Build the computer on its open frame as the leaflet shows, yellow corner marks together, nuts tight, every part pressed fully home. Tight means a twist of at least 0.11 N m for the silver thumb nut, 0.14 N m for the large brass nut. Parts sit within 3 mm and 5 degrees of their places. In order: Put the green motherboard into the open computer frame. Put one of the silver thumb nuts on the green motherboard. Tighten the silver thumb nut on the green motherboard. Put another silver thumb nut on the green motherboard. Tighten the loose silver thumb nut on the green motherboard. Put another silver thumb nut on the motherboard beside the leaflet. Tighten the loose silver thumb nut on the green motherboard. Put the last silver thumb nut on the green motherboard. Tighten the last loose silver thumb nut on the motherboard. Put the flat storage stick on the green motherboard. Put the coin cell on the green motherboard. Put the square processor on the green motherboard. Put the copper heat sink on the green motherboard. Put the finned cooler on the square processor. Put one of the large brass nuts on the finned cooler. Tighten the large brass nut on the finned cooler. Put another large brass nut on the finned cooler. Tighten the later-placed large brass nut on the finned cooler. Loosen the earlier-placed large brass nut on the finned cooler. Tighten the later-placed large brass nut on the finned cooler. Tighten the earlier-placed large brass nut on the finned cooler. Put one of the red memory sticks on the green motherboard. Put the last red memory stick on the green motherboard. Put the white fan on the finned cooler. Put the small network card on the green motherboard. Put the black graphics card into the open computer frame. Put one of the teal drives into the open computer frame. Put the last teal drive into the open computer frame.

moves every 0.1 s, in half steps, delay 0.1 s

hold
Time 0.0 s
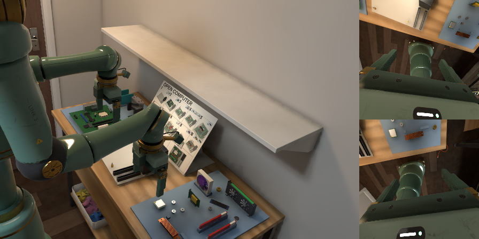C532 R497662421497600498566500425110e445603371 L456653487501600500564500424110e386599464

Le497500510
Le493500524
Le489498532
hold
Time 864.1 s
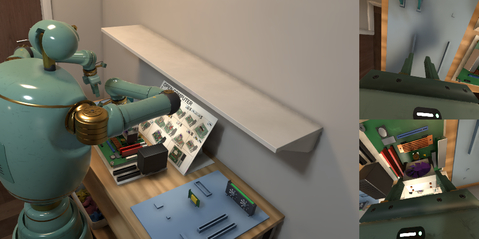C532 R461705560525595516444501583079e507641509 L414707623517598512560500420029e331652608

R499504498
R499506498
R499508498
R499510498
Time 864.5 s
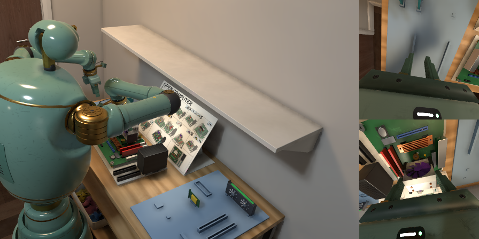C532 R461705560526595516444501583079e507642509 L414707622517598512560500420029e331652608

R499512498
hold
R501514497
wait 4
R499510498
R499506498
R499504498
R500502500
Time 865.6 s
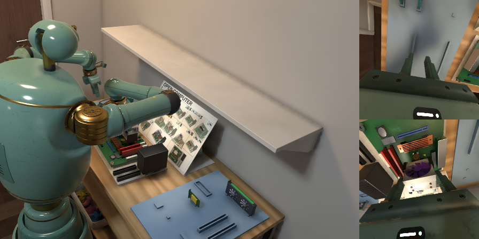C532 R461705560526595517444501583079e507642509 L414707622517598512560500420029e331652608

hold
hold
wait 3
R499502498498500501514
R499502498498500501511
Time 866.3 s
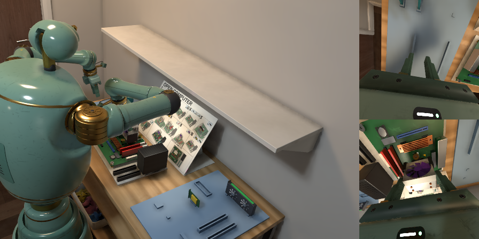C532 R461705560525595516444501583079e507642509 L414707623517598512560500420029e331652608

hold
hold
hold
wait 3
R500492500
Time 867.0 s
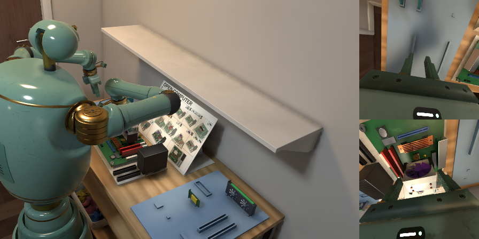C532 R461706560525596515444501583090e507642509 L414707623517598512560500420029e331652608

R499482498e502494499
R497466497
R499458492500502500495
R515470473499508503500
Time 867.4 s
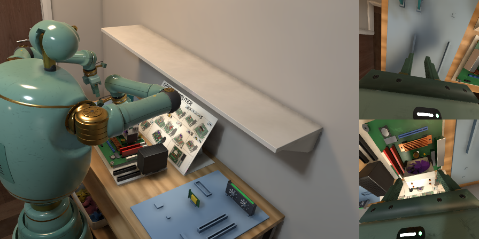C532 R461700560525596515444501583090e507639509 L414707623517598512560500420029e331652608

R532486455498516505495
R541494447498520505500
R543496446498520505495
R541496447498520505500
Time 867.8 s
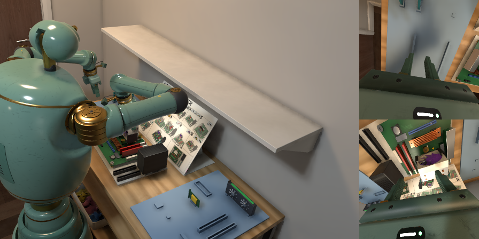C532 R468697550523597512454500589075e513635501 L414707623517598512560500420029e331652608

R541496447498520505495
R542496444496520506500
R544498444495522504495
R549502446498526505500
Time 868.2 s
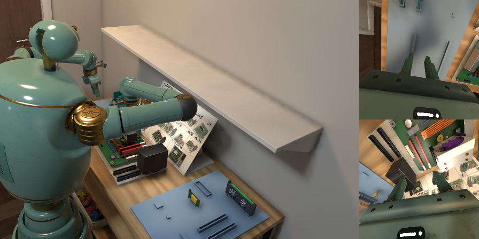C532 R478696538520598507469500595065e520633487 L414707623517598512560499420029e331652608

R555506448500530504495
R556508445500532504500e519514417
R555508444500532504495
R555508444500530504500
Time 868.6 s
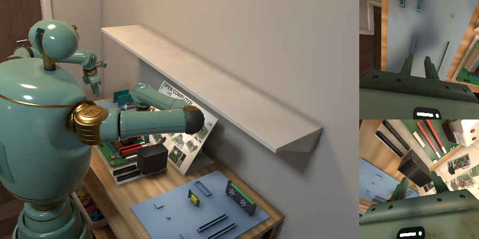C532 R490698527518598502491499600055e526634470 L414707623517598512560500420029e331652608

R557508443500532504495
R556508445500532506500
R552508447499532507495
R552508447498532505500
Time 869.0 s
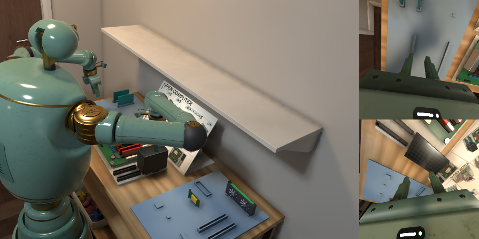C532 R503700515513599499515499599045e527637450 L414707623517598512560500420029e331652608

R556510445500532504496
R555516444501530504500
R551520445501530502496
R549522446501530502500
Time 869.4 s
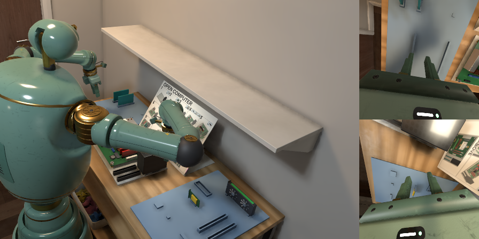C532 R515703502509600497538500592037e524639433 L414707623517598512560500420029e331652608

R550522448503530501496
R553524449503530503500
R554524451501530504496
R551522450501530502500
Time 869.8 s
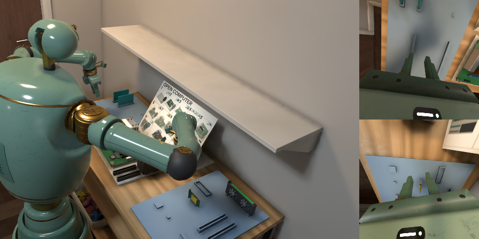C532 R527708491505600497559500581029e519641421 L414707622517598512560500420029e331652608

R550522448503530501496
R551522445503530501500
R548524448503528501500
R536544462501518502500
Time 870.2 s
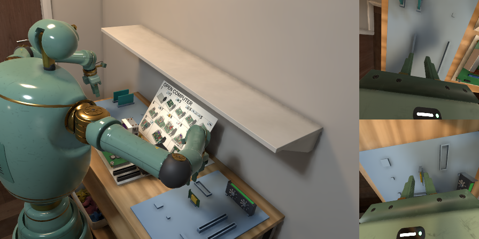C532 R538713479503600497576500565025e514641413 L414707622517598512560500420029e331652608

R523564476
R511560489
R501546497
R496528501
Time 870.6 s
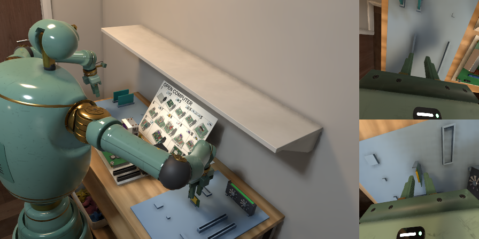C532 R543726475501600497579501561025e514642413 L414707623517598512560500420029e331652608

R496516501
R498508501
R500502500
hold
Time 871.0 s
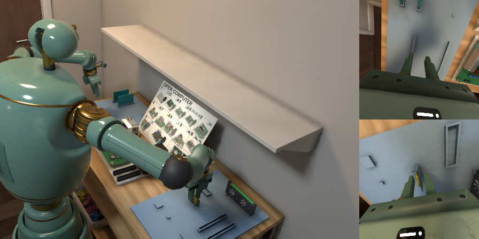C532 R543729475502600497579500562025e515643415 L414707623517598512560500420029e331652608

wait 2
R500498500500500500495
R500498500500500500490
hold
R500500500500500500496
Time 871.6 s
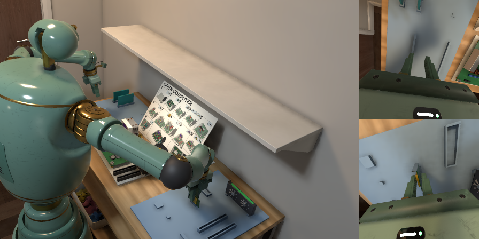C532 R543729475502600497579500562015e515643415 L414707623517598512560500420029e331652608

hold
hold
hold
hold
R498498501500500500489
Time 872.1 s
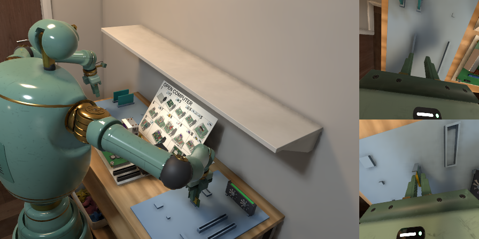C532 R543729475502600497579500562011e515643415 L414707623517598512560500420029e331652608

hold
hold
hold
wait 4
R499476498
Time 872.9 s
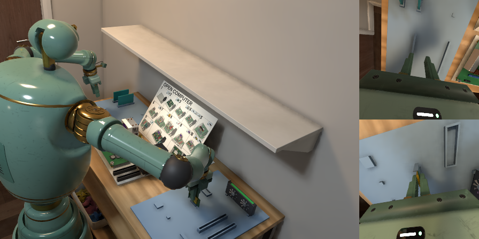C532 R543729475502600497579500562007e515643415 L414707623517598512560500420029e331652608

R496452501
R481446516500502500500
R462448534500504500500
R453450544
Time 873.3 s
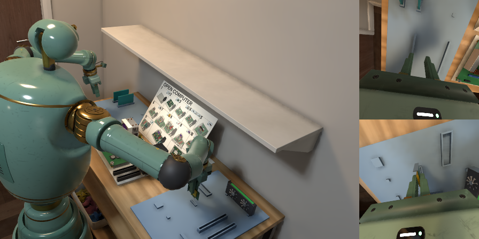C532 R540720478502600498580500561007e514642413 L414707622517598512560500420029e331652608

R451452545500502500500
R451452545501504502500
R451454545
R452454547501502502500
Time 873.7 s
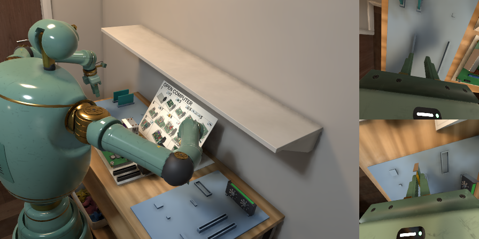C532 R529709487502600498581499558007e516641416 L414707622517598512560500420029e331652608

R452456547500502500500e521486537
R446468549
R442480555
R439488557
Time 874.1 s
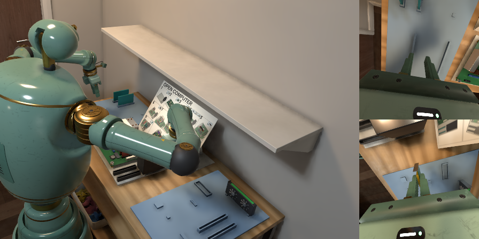C532 R518701498502600498582499558007e520639424 L414707622517598512560500420029e331652608

R441486558
R439486559
R437486557e517482580
R432490551
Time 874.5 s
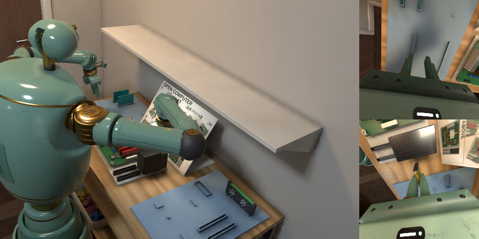C532 R504698511502600497582500558007e525637440 L414707623517598512560500420029e331652608

R426494547
R425498545
R428498546
R427498544
